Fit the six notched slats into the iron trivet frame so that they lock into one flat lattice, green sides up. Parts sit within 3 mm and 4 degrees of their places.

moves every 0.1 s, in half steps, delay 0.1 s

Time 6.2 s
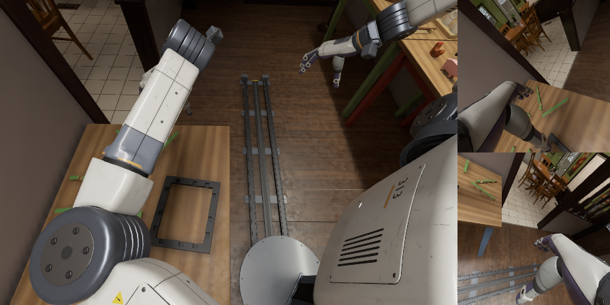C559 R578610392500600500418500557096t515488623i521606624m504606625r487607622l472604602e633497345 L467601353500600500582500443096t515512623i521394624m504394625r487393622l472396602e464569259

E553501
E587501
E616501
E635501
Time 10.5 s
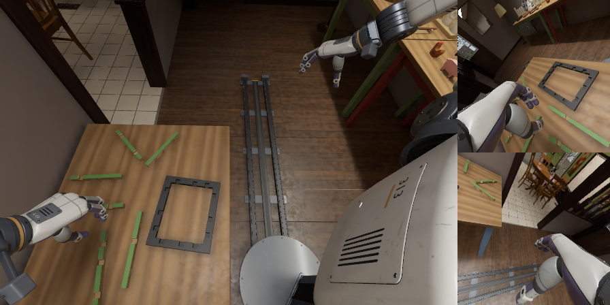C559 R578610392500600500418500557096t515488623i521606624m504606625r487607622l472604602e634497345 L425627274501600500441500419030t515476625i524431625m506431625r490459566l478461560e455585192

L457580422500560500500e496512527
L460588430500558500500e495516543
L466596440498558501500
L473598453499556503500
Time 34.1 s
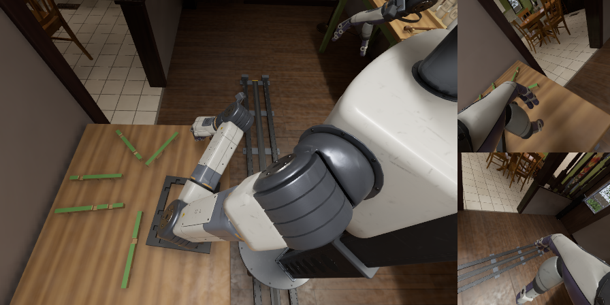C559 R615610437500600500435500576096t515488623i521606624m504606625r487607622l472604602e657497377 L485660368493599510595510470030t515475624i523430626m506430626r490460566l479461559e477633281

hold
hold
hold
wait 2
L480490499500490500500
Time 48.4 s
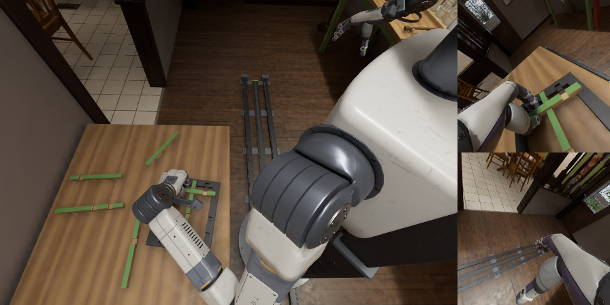C559 R615610437500600500435500576096t515488623i521606624m504606625r487607622l472604602e657497377 L468671318503600504488504401008t515464623i523441625m506441624r490457556l478459551e515638235

L498506498508500502500
L498508498t502477490m499510495
L498508498
L498506500
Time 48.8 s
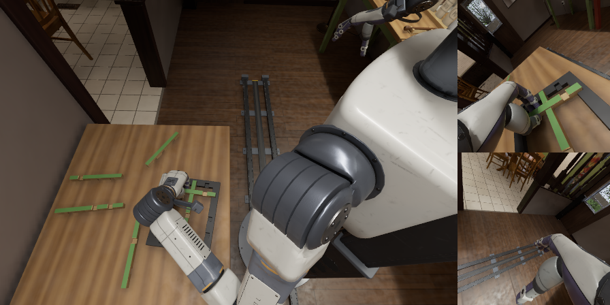C559 R615610437500600500435500576096t515488623i521606624m504606625r487607622l472604602e657497377 L468672318502600507488507401008t515464623i523441625m506441624r490457556l478459551e517638234

L498504500500500498500
hold
hold
L498502500t502481493i499510497m500509497
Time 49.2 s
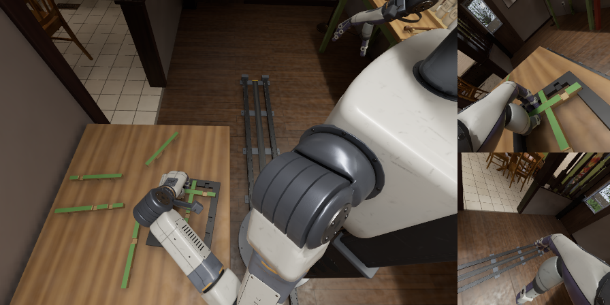C559 R615610437500600500435500576096t515488623i521606624m504606625r487607622l472604602e657497377 L468672318503600507488507401008t515464623i523441625m505441624r490457556l478459551e517638235

L498500500t501493498i500504499m500503499
Lt500501500i500499500m500499500
L498496500
L500484500t500502500i499498500m500498500
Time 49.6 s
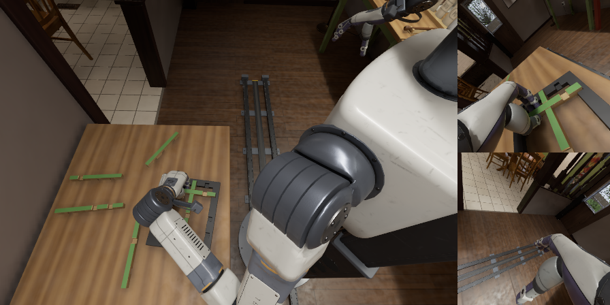C559 R615610437500600500435500576096t515488623i521606624m504606625r487607622l472604602e657497377 L468672318503600507488507401011t516466623i523439625m505439625r490457556l478459551e517638235

L496472498t500504500i500496500m500496500
L472464496500498500500t500509500i500492500m500492500r500502503l501502502
L443464489500496500500t500508501r500502506l500502505e456498509
L419466485498494500500m501496500r500502506l500501504
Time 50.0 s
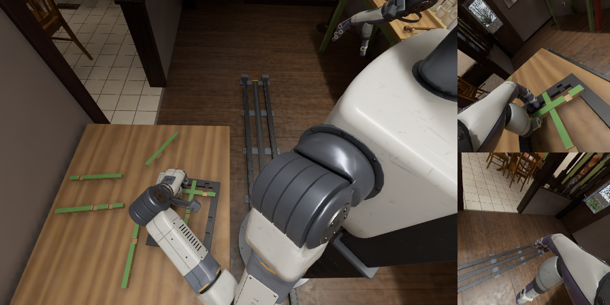C559 R615610437500600500435500576096t515488623i521606624m504606625r487607622l472604602e657497377 L464667317503600507489507401024t515472624i523433625m505433625r490459558l479460552e512637235

L403470482496492500500r500500503l500499504
L397474482496492502500i501500500r500500502l501500504
L401480482498492502500r500500502l501501504
L401486482498492502500r500500502
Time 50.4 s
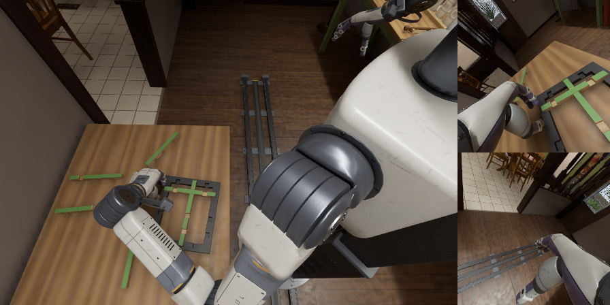C559 R615610437500600500435500576096t515488623i521606624m504606625r487607622l472604602e657497377 L445661314502600505494505400030t515476624i524431625m506431625r490460563l479460558e497635237

L403490480498490500500r500500502e441482522
L401496480496492500500r500500502e441482526
L399500482496492500500
L395502486496492502500
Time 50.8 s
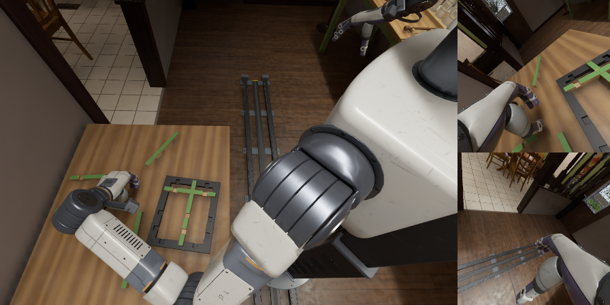C559 R615610437500600500435500576096t515488623i521606624m504606625r487607622l472604602e657497377 L428659310502600504500504400030t515476624i524431625m506431625r490460565l479461560e488632241

L391500484498490502500
L395506482498490502500
L401512480496492502500
L413516481496494502500
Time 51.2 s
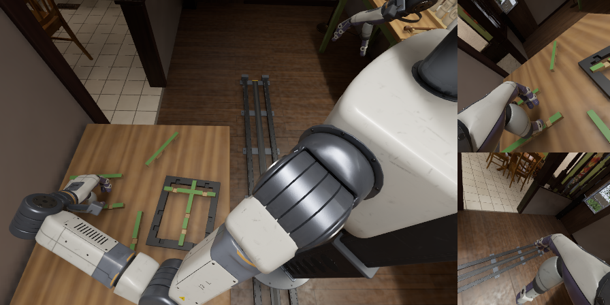C559 R615610437500600500435500576096t515488623i521606624m504606625r487607622l472604602e657497377 L404660306501600502506502400030t515476624i524431625m506431625r490460566l479461560e472624249

L423516485498494502500
L439518488498494502500
L455516491
L476510495498498502500
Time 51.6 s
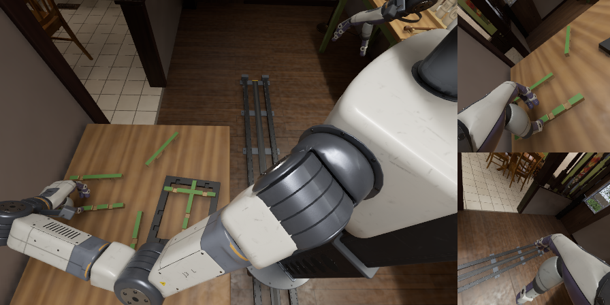C559 R615610437500600500435500576096t515488623i521606624m504606625r487607622l472604602e657497377 L389664303501600500510500401030t515476624i524431625m506431625r490460566l479461560e464618255

hold
hold
L502500500
hold
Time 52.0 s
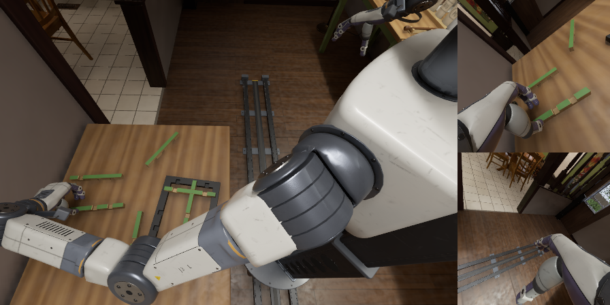C559 R615610437500600500435500576096t515488623i521606624m504606625r487607622l472604602e657497377 L387664303500600500511500401030t515476624i524431625m506431625r490460566l479461560e463617256

L500510500
L496530500
L496542500t500497499i499501500m500501500
L498544498t500491498i499504499m500503499r500500498l500500498
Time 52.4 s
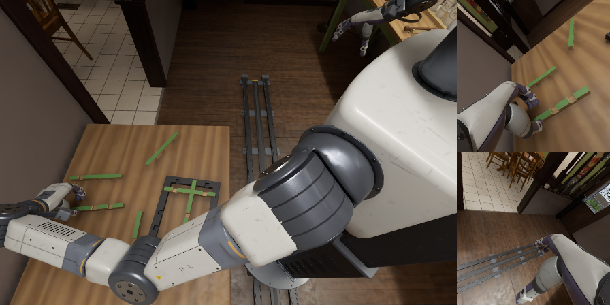C559 R615610437500600500435500576096t515488623i521606624m504606625r487607622l472604602e657497377 L387668303500600500511500401029t515476624i524431625m506431625r490460566l479461560e463618258

L500534500t500497500i500501500m500501500r500499500l500499500
L500522500t501490498i500505499m500505499r500500499l500500499
L500512502t500499501i500503501m500503501r500500501l500500501
L500506500m500503501
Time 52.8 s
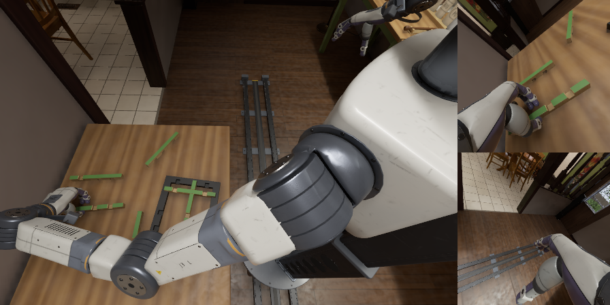C559 R615610437500600500435500576096t515488623i521606624m504606625r487607622l472604602e657497377 L387674303500600500511500401020t515469623i524434625m506433624r490459565l479461559e463618259

Lt499504501i500498500m500499500
L498500500t500492498i500504499m500505499r500500499l500500499
Lt500496500i500505500m500505500r500500501l501500500
Li500503501m500504501r500500501l500500501
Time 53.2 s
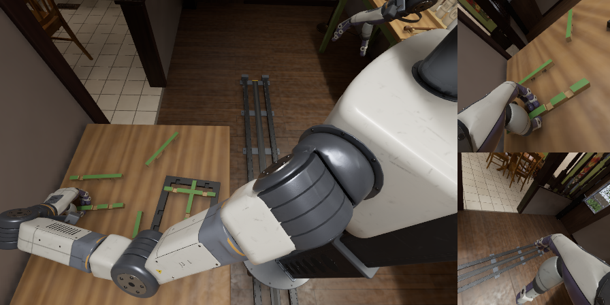C559 R615610437500600500435500576096t515488623i521606624m504606625r487607622l472604602e657497377 L386675303500600500511500401013t515466623i523438625m506438625r490460565l479461559e463618259

Lt500502501i500499500m500499500l500500501
Lt501490497i499503498m500503498r500500499l500500499
Lt502480492i499509496m499508495r500500497l500500497
Lt503475489i498512496m499513494l501500497
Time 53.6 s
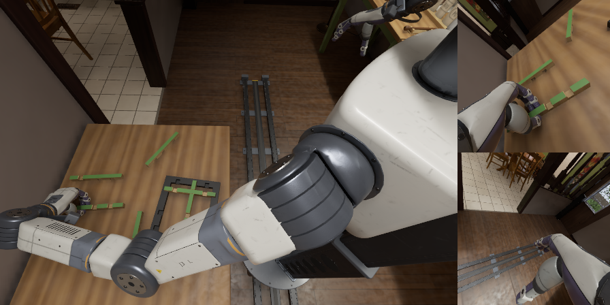C559 R615610437500600500435500576096t515488623i521606624m504606625r487607622l472604602e657497377 L386675303500600500511500401010t515465624i523439625m506439625r490460566l479461559e463618259

Lt502478490i498512496r500500497l501500497
L502500500t502478490i498513495m499513494r500500497
Lr500500497l500500498
L502498500m500512495r500500497l500500498
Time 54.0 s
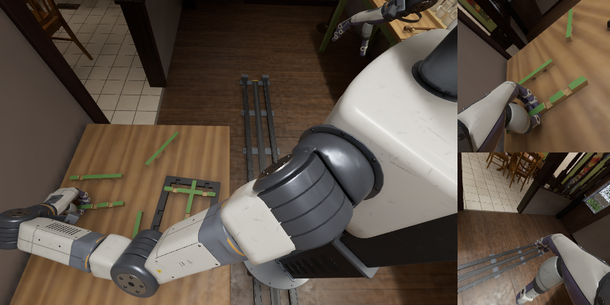C559 R615610437500600500435500576096t515488623i521606624m504606625r487607622l472604602e657497377 L387675303500600500511500401008t516463623i523440625m505440624r490460562l479461556e463619259

L500492500r500500497l500500498
L500482498
L500470500r500499498l500499498
L500456500
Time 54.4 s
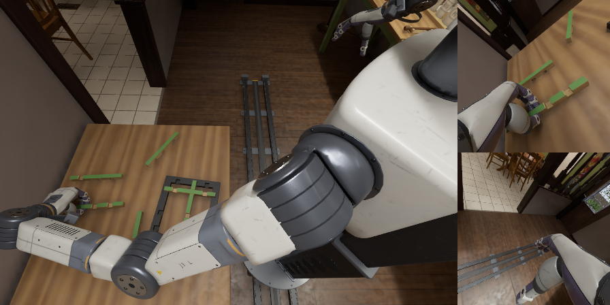C559 R615610437500600500435500576096t515488623i521606624m504606625r487607622l472604602e657497377 L387672303500600500511500401008t516463623i523440625m507440625r490460559l479461553e463618258

L500450500
L500466500t502478491r500499499l500499499
L502486500
hold
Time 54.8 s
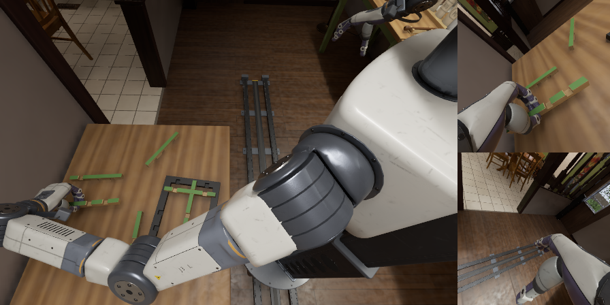C559 R615610437500600500435500576096t515488623i521606624m504606625r487607622l472604602e657497377 L387665303500600500511500401008t516463623i523440625m507440625r490459557l479459552e463617256

Lr499499499l500499499
hold
L512496499500506500500
L536490500500520500500
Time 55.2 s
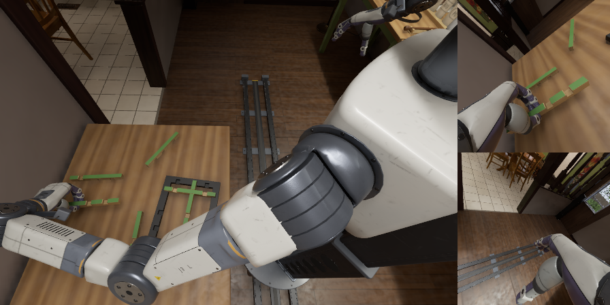C559 R615610437500600500435500576096t515488623i521606624m504606625r487607622l472604602e657497377 L388664303500600500509500400008t515463623i523440624m507440625r490458556l478458551e463618256

L566486500500536500500
L590484499498548500500
L604486500498556500500
L612490501498560498500
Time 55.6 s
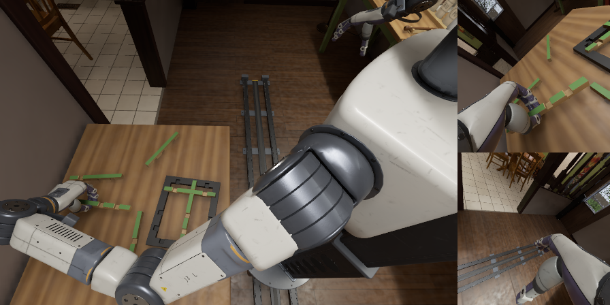C559 R615610437500600500435500576096t515488623i521606624m504606625r487607622l472604602e657497377 L403661302499600498480498402008t515463623i523440624m507440625r490458556l478458551e469620248

L616492503498560498500
L614492503498560498500
L614492501498560498500e524500461
L616492499498558498500e517486451
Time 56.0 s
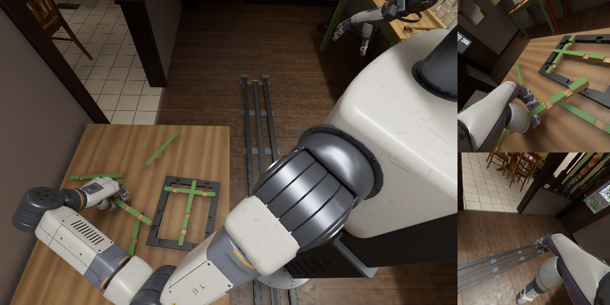C559 R615610437500600500435500576096t515488623i521606624m504606625r487607622l472604602e657497377 L426660303498600497442497419008t515463623i523440624m507440625r490458556l478458551e475622241

L618498499498558500500e509470443
L614504501500560500500e507472455
L612508501500560498500e500472466
L610508503500560498500e493474476
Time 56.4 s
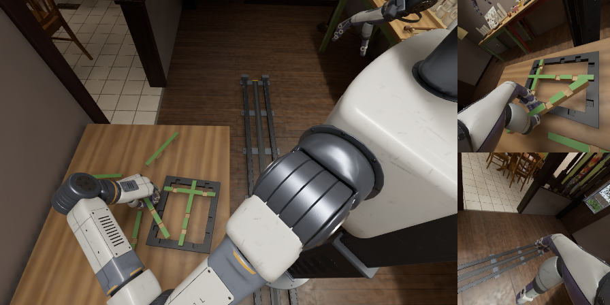C559 R615610437500600500435500576096t515488623i521606624m504606625r487607622l472604602e657497377 L449660303496600498414495449008t515464623i523440624m507440625r490458556l478458551e476617231

L608510504498558500500e495484486
L612514503498560500500e492484492
L608516502500556500500e486484497
L598518500500550500500e490496505
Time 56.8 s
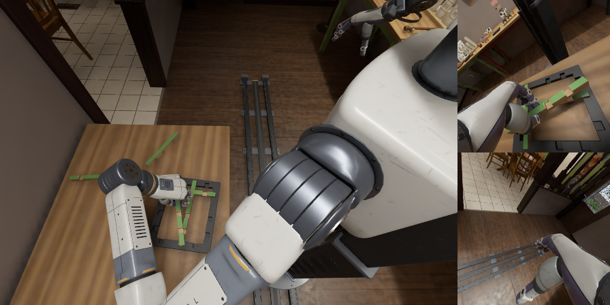C559 R615610437500600500435500576096t515488623i521606624m504606625r487607622l472604602e657497377 L471662303494600498401494487008t515464623i523440624m507440625r490458556l478458551e475613229

L580518501500542500500
L560516502500532500500
L536512500500520500500
L516506501
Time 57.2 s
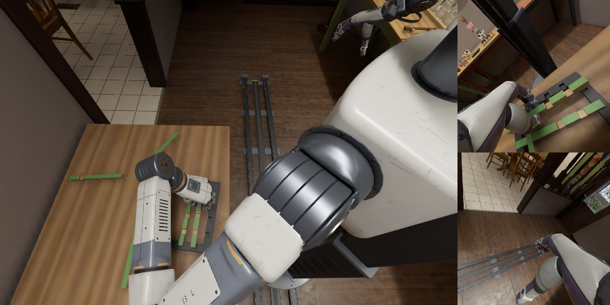C559 R615610437500600500435500576096t515488623i521606624m504606625r487607622l472604602e656497377 L484666303493600500401493510008t515464623i523440624m507440625r490458556l478458551e475615231

hold
L500500500500500498500
hold
L500502500t501478491m499513494r500499499
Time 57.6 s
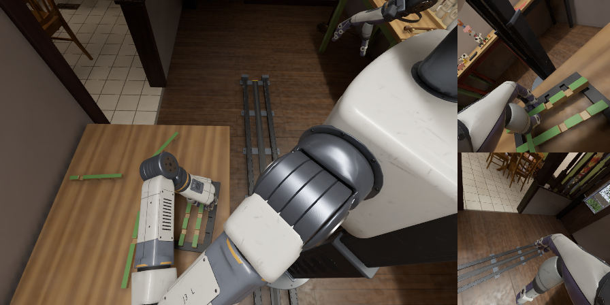C559 R615610437500600500435500576096t515488623i521606624m504606625r487607622l472604602e656497377 L485666304494600500401494512008t515464623i523440624m507440625r490458556l478458551e475616231

L500504500
L498508498500500502500
L498510498
L500510498
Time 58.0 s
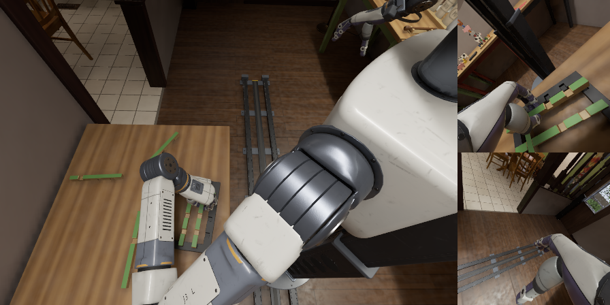C559 R615610437500600500435500576096t515488623i521606624m504606625r487607622l472604602e656497377 L484667303493600500401493512008t515464623i523440624m507440625r490457556l478458551e475616231

L500508500
L500506502
L498506504
L498506504
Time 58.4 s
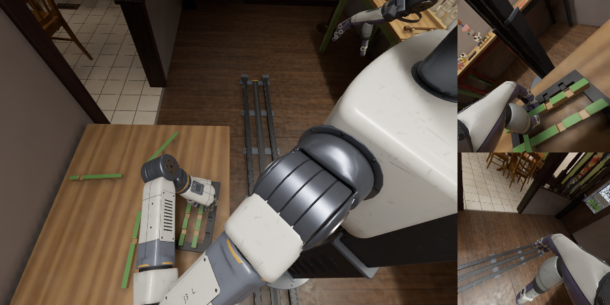C559 R615610437500600500435500576096t515488623i521606624m504606625r487607622l472604602e656497377 L484669304493600500401493512008t515464623i523441624m507440625r490457556l478458551e475616231

L498508502
L500508500
L500508498
L500506498
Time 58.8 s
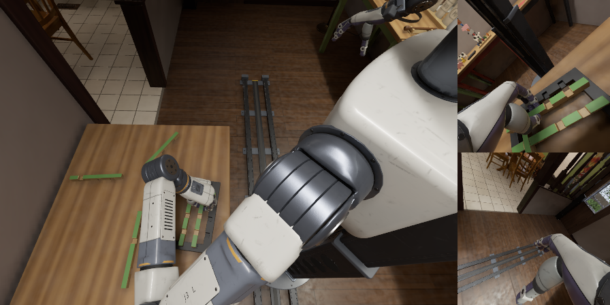C559 R615610437500600500435500576096t515488623i521606624m504606625r487607622l472604602e656497377 L484670304493600500401493512008t515464623i523441624m507440625r490457556l478458551e476617232

L502504498
L502504498500502496500
L504504498499502490500
L504504498497500486500
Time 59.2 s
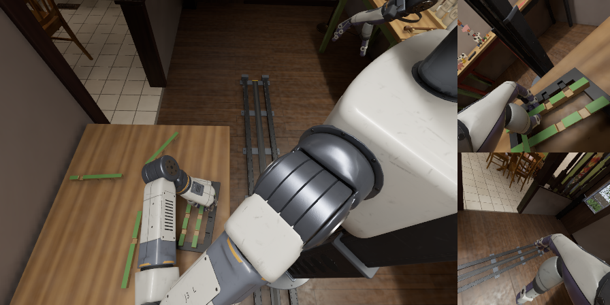C559 R615610437500600500435500576096t515488623i521606624m504606625r487607622l472604602e656497377 L485671304496600500401496512008t515464623i523441624m507441624r490457556l478458551e476617232

L502504498497500482500
L496504498497500480500
L492504500497500484500e489496511
L490504501e482488507
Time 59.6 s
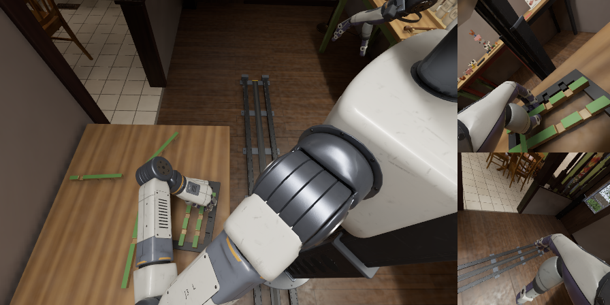C559 R615610437500600500435500576096t515488623i521606624m504606625r487607622l472604602e656497377 L484671304507600498401508512008t515464623i523441624m507441624r490457556l478458551e475618234

L492502500500500500500e486486501
L496504500502500506500e494490496
L500506500502500508500
L500508500
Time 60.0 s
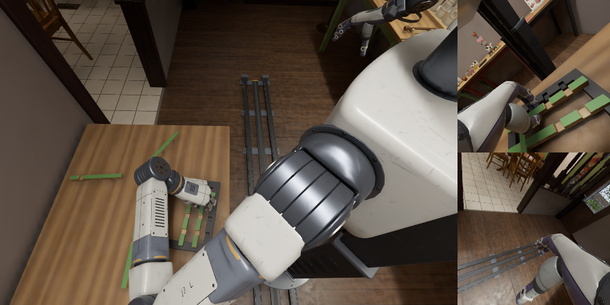C559 R615610437500600500435500576096t515488623i521606624m504606625r487607622l472604602e657497377 L484672304506600499401506512008t515464623i523441624m507441625r490457556l478458551e473616234

L500508500
hold
hold
L498500500t502480492i499510497m499511495
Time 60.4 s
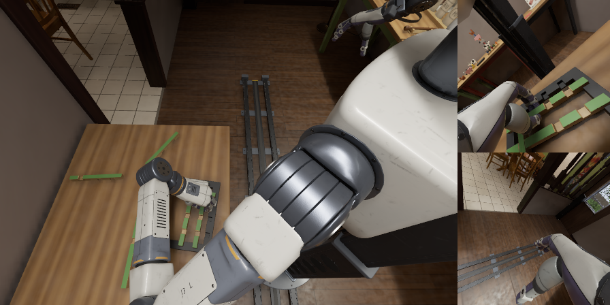C559 R615610437500600500435500576096t515488623i521606624m504606625r487607622l472604602e657497377 L484673304505600499401505512009t515464623i524440625m507441625r490457556l478458551e474616233

L498498500t501492497i500504499m499505498
Lt500501500i500499500m500499500
L498494500
L498484500t500502500i499498500m500498500
L494474500500498500500t500504500i500496500m500496500
L468468508500484500500t500510500i500491500m500492500r500501502l500501501
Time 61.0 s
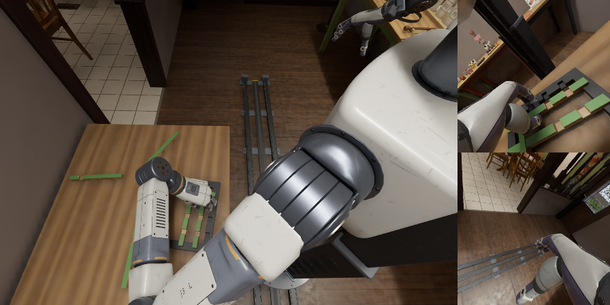C559 R615610437500600500435500576096t515488623i521606624m504606625r487607622l472604602e657497377 L484671304505600499401505512014t515466624i523438625m507438625r490457556l478458551e473615233

L437466516500468500500i500493500r500502506l501502505
L407468524500454502500i500497500r500501505l500502504
L393472528500446502500t500502501r500501503l501501506
L386478529500444502500m499500500r500502504
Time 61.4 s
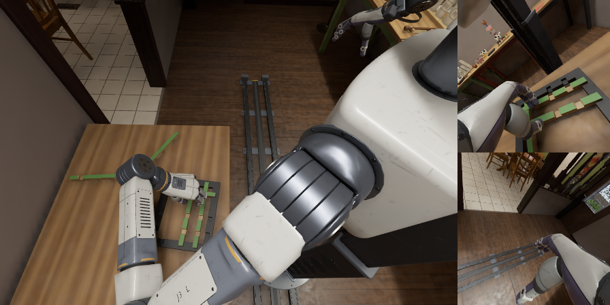C559 R615610437500600500435500576096t515488623i521606624m504606625r487607622l472604602e657497377 L473665307504600500400504493030t515475624i523431625m507430625r490459560l478460554e470612233

L386484529500444502500i500500501l501501504
L384488529500444502500l500500502
L386490529498444502500r500500502l500500501
L386492529498444502500
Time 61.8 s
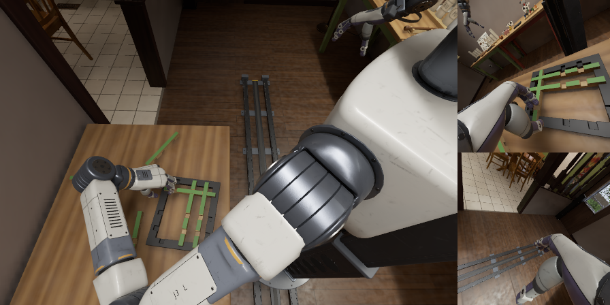C559 R615610437500600500435500576096t515488623i521606624m504606625r487607622l472604602e657497377 L447661313504600501413504451030t515476625i523431626m506430625r490461564l479461559e466612238

L388494529498442502500r500499501
L386494531500442504500r500499501
L388496531500444504500
L388502533498444504500
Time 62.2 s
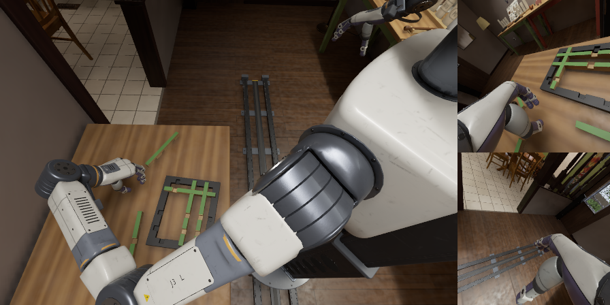C559 R615610437500600500435500576096t515488623i521606624m504606625r487607622l472604602e657497377 L424659319502600502439503421030t515476625i523431626m506430625r490460566l479461559e462612247

L388508533498444502500
L384512531498444502500
L382514529498444504500
L393516524496450504500
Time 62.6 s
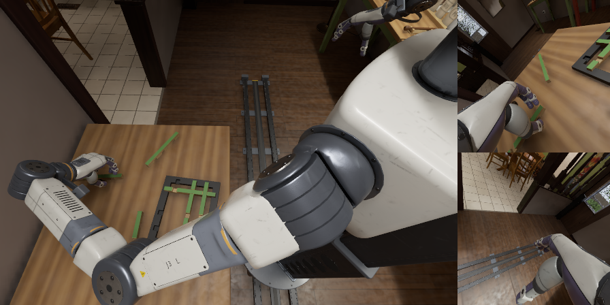C559 R615610437500600500435500576096t515488623i521606624m504606625r487607622l472604602e657497377 L401661325502600501474502403030t515476625i523431626m506430625r490460566l479461559e457611260

L411518521498456502500
L431518518498464502500
L451516515498474504500
L473510510498486504500
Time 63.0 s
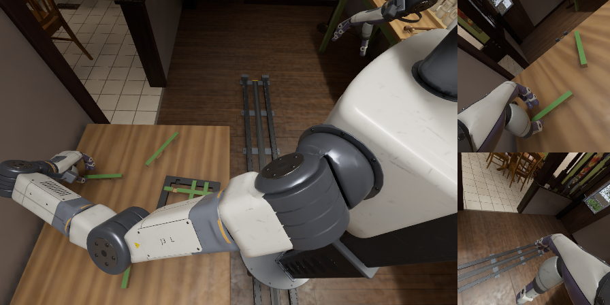C559 R615610437500600500435500576096t515488623i521606624m504606625r487607622l472604602e657497377 L384664329502600501503501400030t515476625i523431626m506430625r490460566l479461559e453607272

hold
L498502500
hold
hold
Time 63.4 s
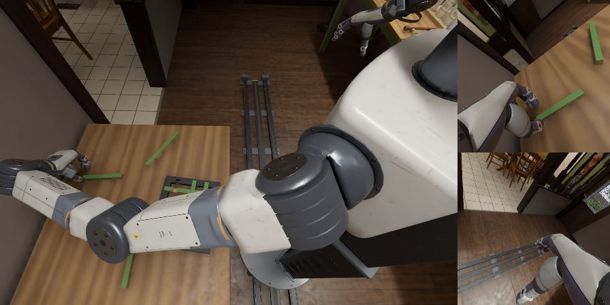C559 R615610437500600500435500576096t515488623i521606624m504606625r487607622l472604602e657497377 L382665330500600500507500400030t515476625i523431626m506430625r490460566l479461559e453607273

L500520502
L502540504t500498500i500502500
L504548504t500494499i500504499m500502499r500500499
L502538502t500496500i500504500m500504500r500500499
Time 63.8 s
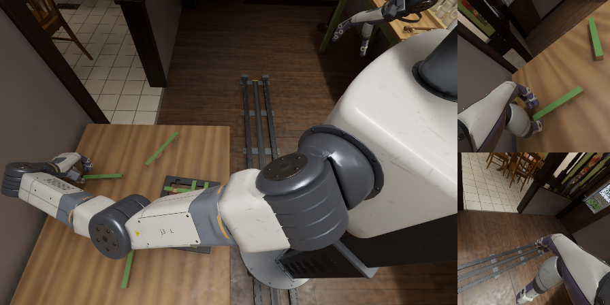C559 R615610437500600500435500576096t515488623i521606624m504606625r487607622l472604602e657497377 L382671330500600500507500400027t515474624i523433626m506431625r490460566l479461559e454608276

L500528500t500494499i500503500m500502500
L500518500t501488497i500506499m500505499r500500497l500500498
L500508502t500499500i500501500m501500500r500500501l500500501
Lt501493498i500505499m500504499r500499500l500500499
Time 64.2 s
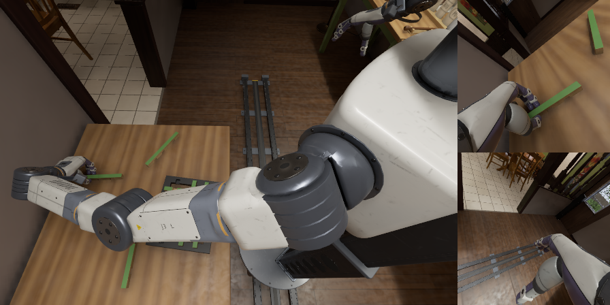C559 R615610437500600500435500576096t515488623i521606624m504606625r487607622l472604602e657497377 L382675331500600500507500400014t515465623i523438625m506435624r490460564l479461558e454608279

Lt501486495i499509497m500508497r500499498l500500498
Lt502479492i498512496m499511496r500500497l501500497
L500502500t502480492i498512496m499510496r500500497
Lt503480492i498513496r500500497l501499498
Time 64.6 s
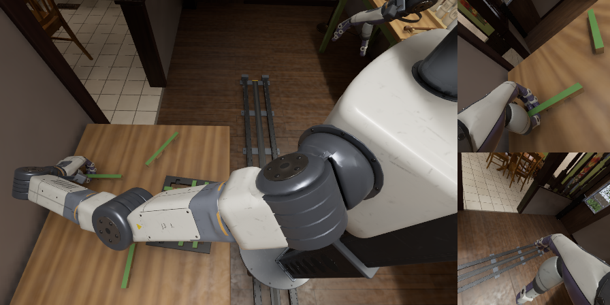C559 R615610437500600500435500576096t515488623i521606624m504606625r487607622l472604602e657497377 L382675331500600500507500400009t515463622i523440625m506438624r490459562l479461556e454608279

L500498500t503479491m500510496l500500498
Li498513495r500500497l500500498
L498496500m500510496l500500498
L500492500i498514495r500499497l500499498
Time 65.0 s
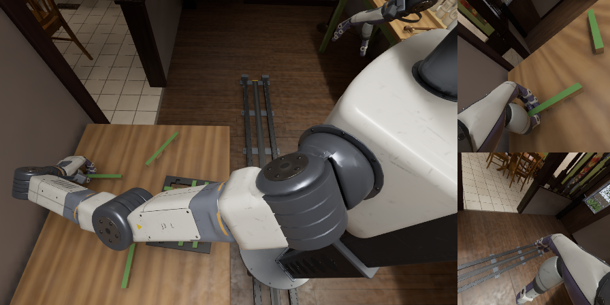C559 R615610437500600500435500576096t515488623i521606624m504606625r487607622l472604602e657497377 L382675331500600500507500400008t515463622i523440625m506439624r490459559l479460554e454607279

L500480500
L498468498
L496454498i498513495r500499498l500499499
L496450498
